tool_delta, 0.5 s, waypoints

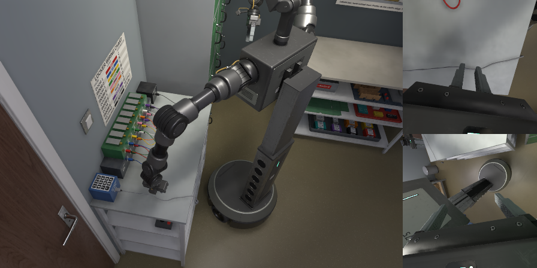R 310 869 1414, -8 83 -55, 3 55 83, 110. L -157 1269 670, 6 98 21, 96 1 -29, 24. Base. Camera 1348, 3 77 63, 100 -5 0

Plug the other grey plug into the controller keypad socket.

R501500500 L523592514483488601499 B500500499
